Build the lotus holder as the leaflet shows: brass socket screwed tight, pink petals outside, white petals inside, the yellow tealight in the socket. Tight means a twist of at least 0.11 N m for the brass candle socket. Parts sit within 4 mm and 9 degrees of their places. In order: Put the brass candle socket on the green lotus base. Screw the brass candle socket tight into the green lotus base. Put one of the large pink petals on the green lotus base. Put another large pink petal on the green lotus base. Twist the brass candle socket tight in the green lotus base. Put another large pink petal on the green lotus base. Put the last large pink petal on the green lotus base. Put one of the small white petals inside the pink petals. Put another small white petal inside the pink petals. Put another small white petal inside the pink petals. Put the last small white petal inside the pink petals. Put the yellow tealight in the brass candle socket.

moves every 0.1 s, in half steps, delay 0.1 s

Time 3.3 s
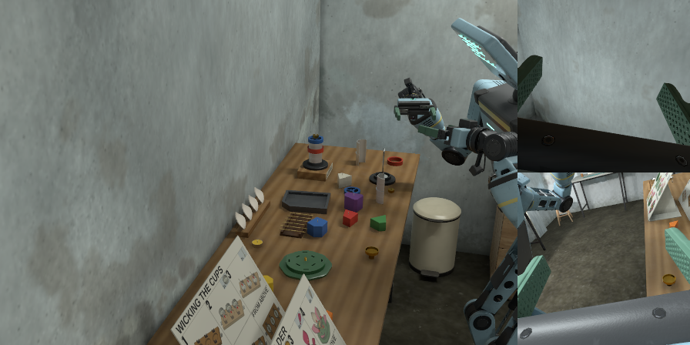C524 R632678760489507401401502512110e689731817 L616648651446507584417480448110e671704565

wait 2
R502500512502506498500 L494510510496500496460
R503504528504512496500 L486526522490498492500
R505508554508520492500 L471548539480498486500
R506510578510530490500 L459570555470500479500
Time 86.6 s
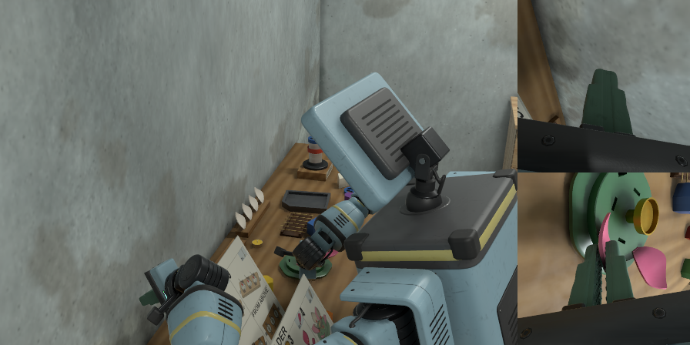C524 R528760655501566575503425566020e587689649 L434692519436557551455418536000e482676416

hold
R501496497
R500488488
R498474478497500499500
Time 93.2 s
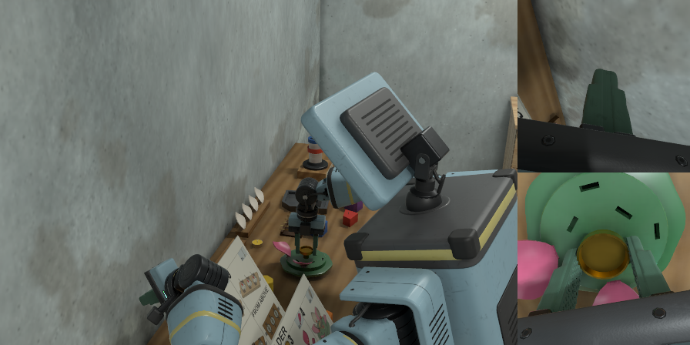C524 R530762677500600500597500477044e601687653 L434692519436557551455418536000e482676416

R499504498500502500500
R502504499
R502502499e496496500
R500500500e496496500
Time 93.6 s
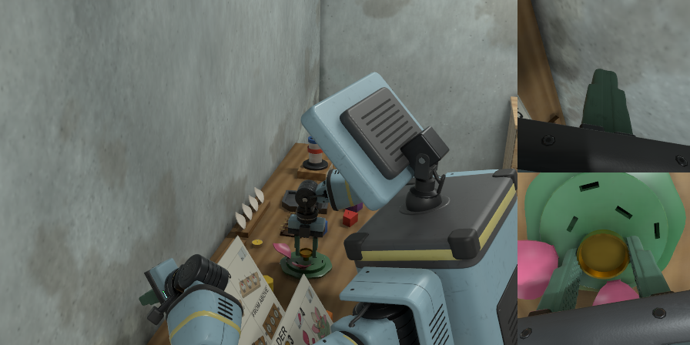C524 R530764677500600500597500476044e600688653 L434692519436557551455418536000e482676416

Re498500501
hold
hold
hold
R500494500
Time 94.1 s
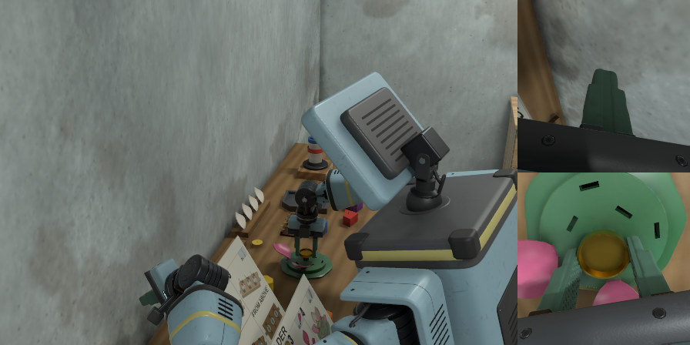C524 R530764677500600500597500476044e600688653 L434692519436557551455418536000e482676416

hold
hold
hold
R500492500
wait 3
R499492498500500500516
R499500498
hold
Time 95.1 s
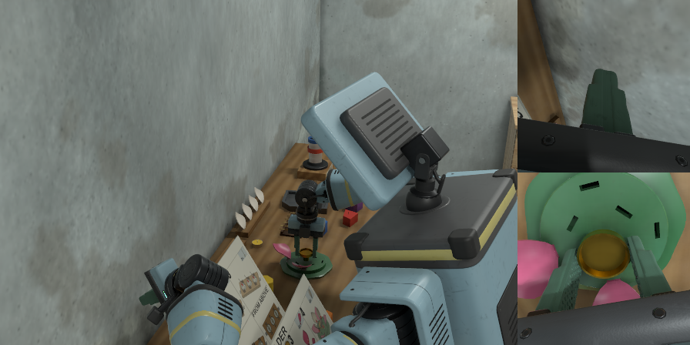C524 R529763678499600500597501476059e600688653 L434692519436557551455418536000e482676416

hold
hold
R502492499
R502482499
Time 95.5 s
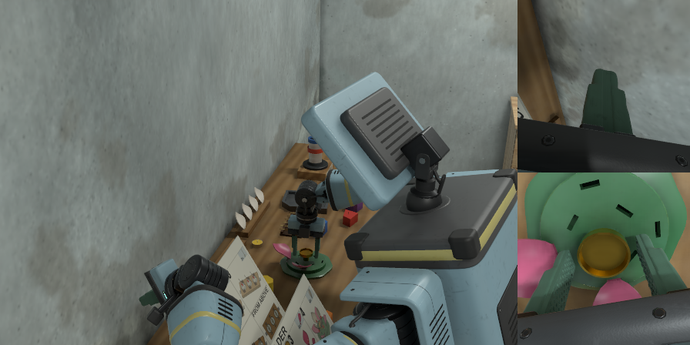C524 R530764677500600500597500476060e600688653 L434692519436557551455418536000e482676416

R502456499
R502426499500498500500
R499424491504484502500
R498446475509466506470
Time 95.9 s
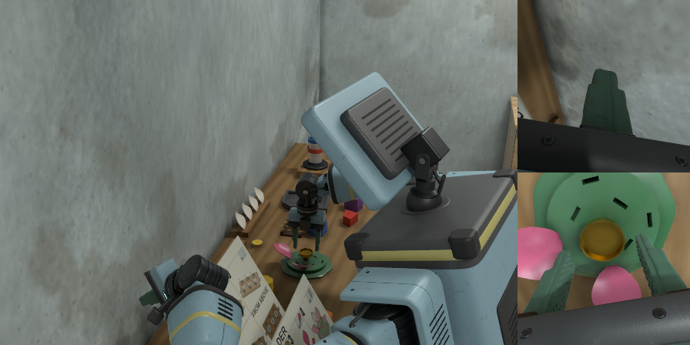C524 R530753677499600501598501478060e604682654 L434692519436557551455418536000e482676416

R499466465511450510500
R498472463512442511500
R498476461514440510500
R496476457514440510500
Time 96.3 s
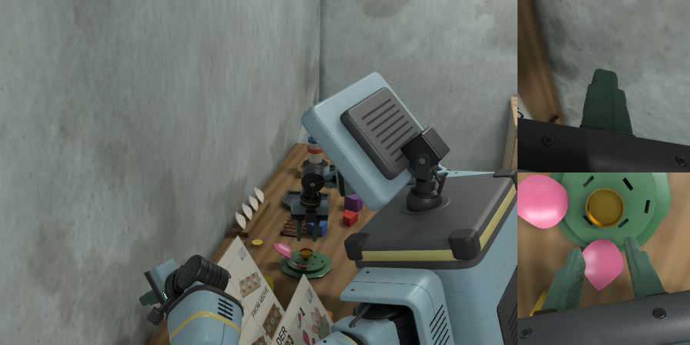C524 R529745670491599507598508516030e612680655 L434692519436557551455418536000e482676416

R496474457514440510500
R496474457515440512500e530486502
R494478461515440512500
R490482466515442509500
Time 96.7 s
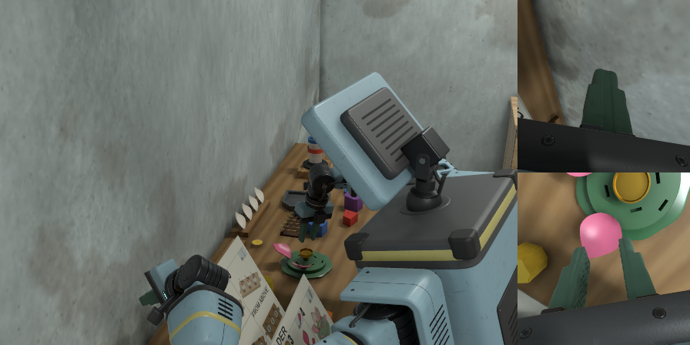C524 R529740660479597511580511559030e618678656 L434692519436557551455418536000e482676416

R483486473517442508500
R476490482520442509500
R469498492524442508500
R462504503527444509500
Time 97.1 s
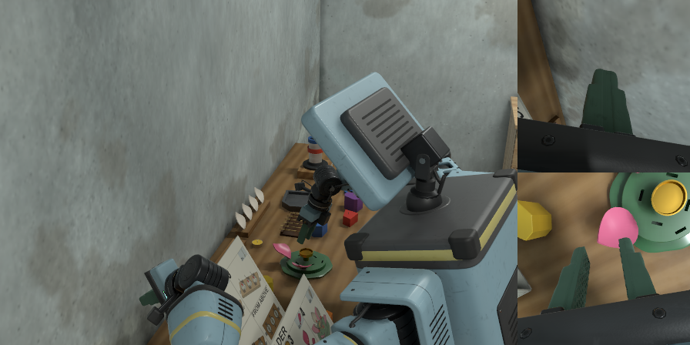C524 R524737655468594513546504589030e619678656 L434692519436557551455418536000e482676416

R456508509529444508500e481500500
R454510513530446507500
R452510514530446507500
R450510515532446505500
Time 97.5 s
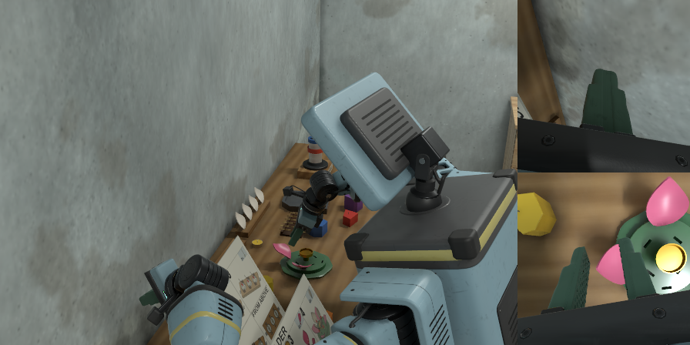C524 R515739657457589516506485599030e614679656 L434692519436557551455418536000e482676416

R450510515535448506500
R450512515535450506500
R453512516538450504500
R451510517540452503500e469500496
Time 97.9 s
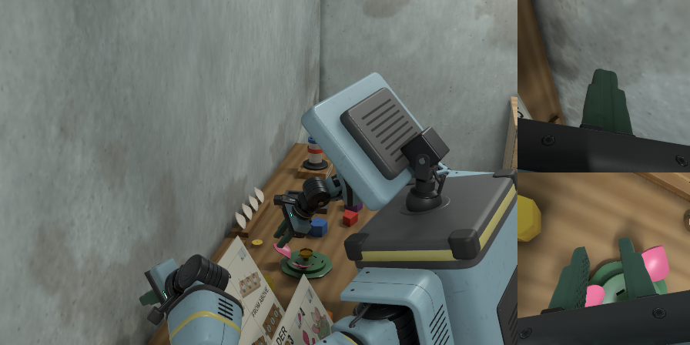C524 R504742660447583519469460587030e608681655 L434692519436557551455418536000e482676416

R450508515541452505500e466498496
R450508515543454503500
R454510513543456503500
R454510513541456505500
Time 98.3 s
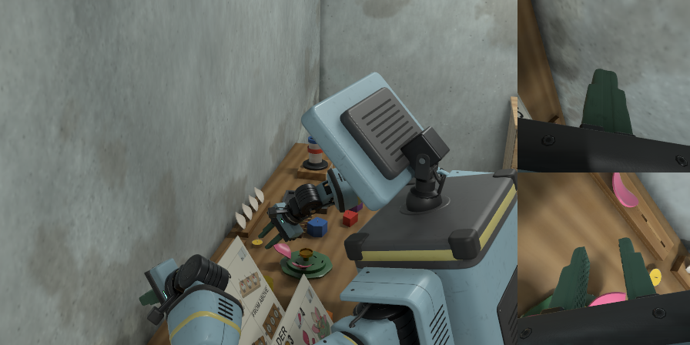C524 R493744663438575523444437554030e601681654 L434692519436557551455418536000e482676416

R455516515535462503500
R457528514527472502500
R462534511516482502500
R472532508
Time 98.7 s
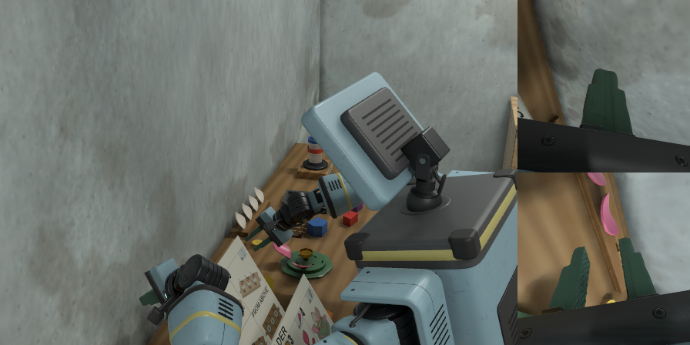C524 R483749666431568522435427522030e593684651 L434692519436557551455418536000e482676416

R485518507
R497508502
hold
hold
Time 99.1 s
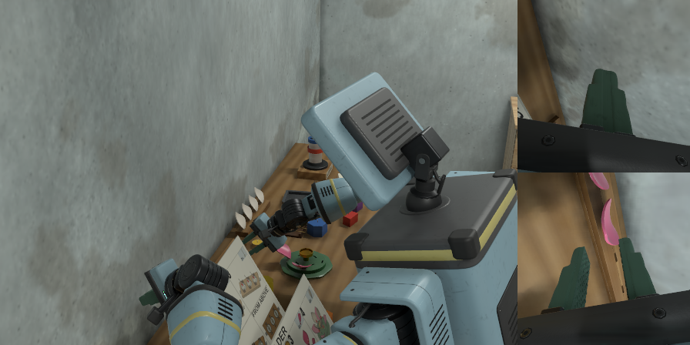C524 R481752667430568522435427521030e591686650 L434692519436557551455418536000e482676416

R498500501
R492506503502502499500
R482512505502504499500
R472520508500504500500
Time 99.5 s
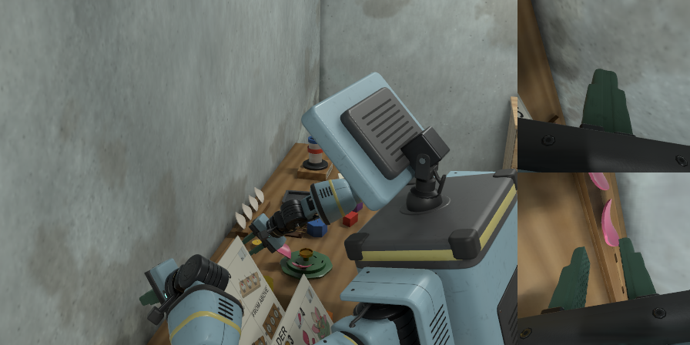C524 R479754668430568523435427521030e589687649 L434692519436557551455418536000e482676416

R464524511500504500500
R464528511
R469528511501502502500
R475524509
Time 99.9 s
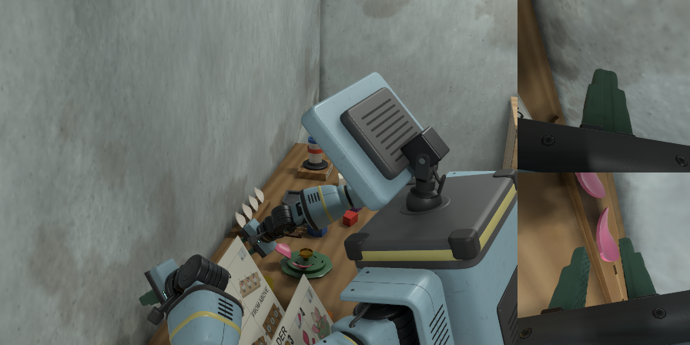C524 R471759670431568525436426522030e579691644 L434692519436557551455418536000e482676416

R483516506
R491508504
hold
hold
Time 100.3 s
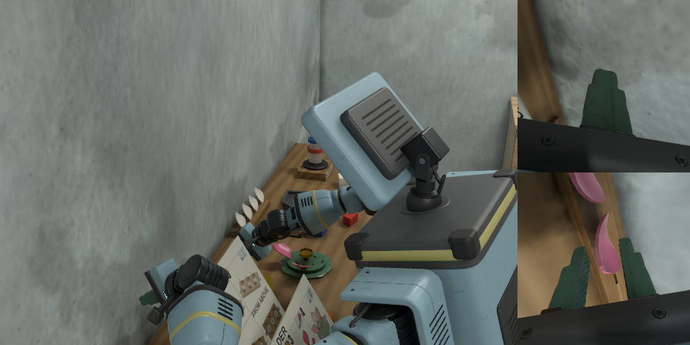C524 R469762671431568525436426522030e576692642 L434692519436557551455418536000e482676416

R500500500500500500470
hold
hold
hold
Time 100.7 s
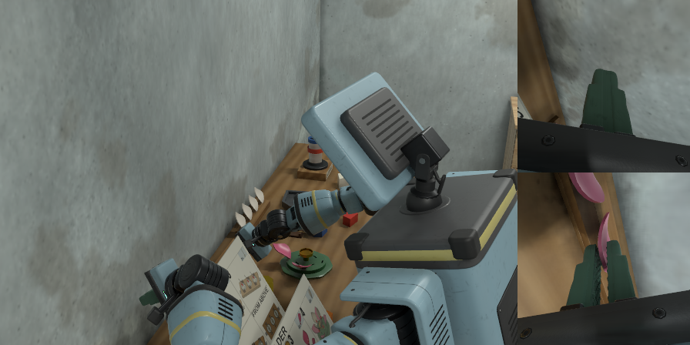C524 R469762671431568525436426522006e576692642 L434692519436557551455418536000e482676416

hold
R500498500500496500500
R501496502500494500500e497488502
R500494500500502500500e496486500
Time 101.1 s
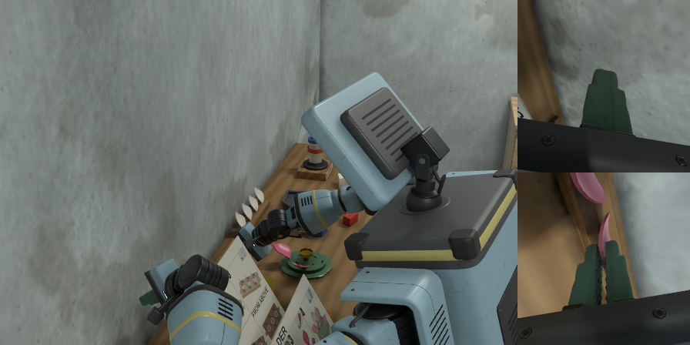C524 R469761671430568523436426521006e576691642 L434692519436557551455418536000e482676416

R498492497500510500500e496490500
R498488497
R501482502500498500500
R501476502
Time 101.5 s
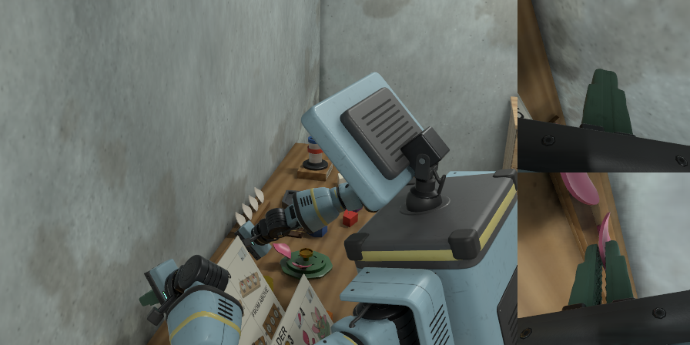C524 R469759671431568526436426523006e576689643 L434692519436557551455418536000e482676416

R500476500
R500484500
hold
hold
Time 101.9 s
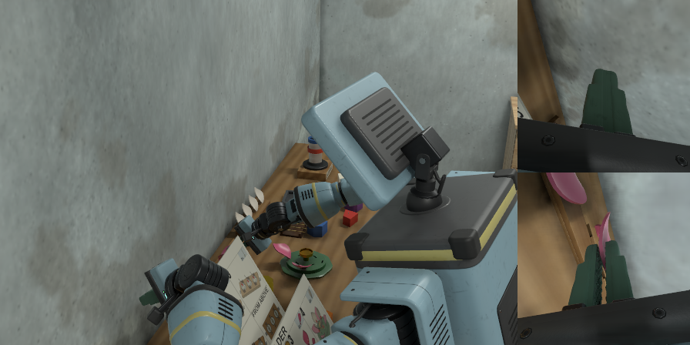C524 R469755671431568525436426522006e577687644 L434692519436557551455418536000e482676416

hold
R500486500
R502470499
R514446500500498500500
R533432500
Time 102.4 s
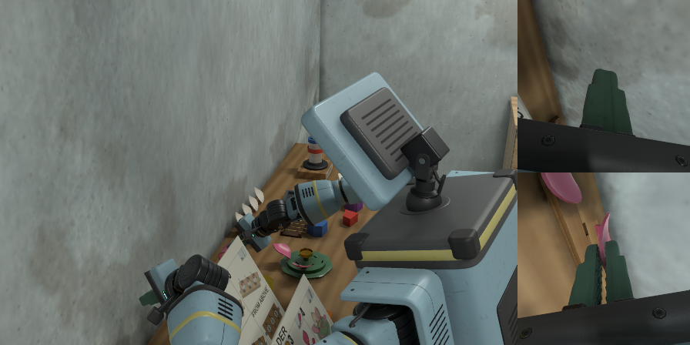C524 R469751671431568525436426522006e580683646 L434692519436557551455418536000e482676416

R570438502500498500500
R604456499499496498500e611462543
R620468501499494498500e625468536
R621472500e625476524
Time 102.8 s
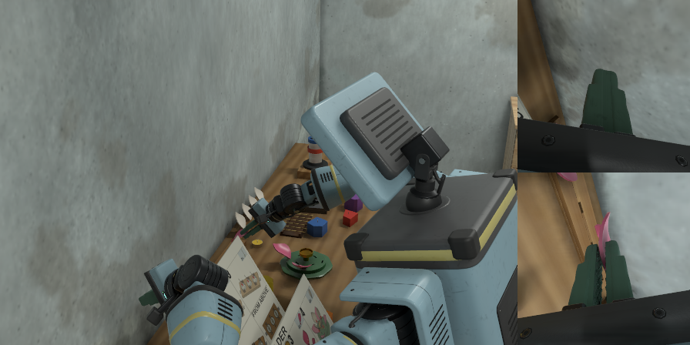C524 R490738671430568524435426520006e601675654 L434692519436557552455418536000e482676416

R623480499500496500500e627484513
R623486499498494501500
R624498501499494498500
R624508501499494498500
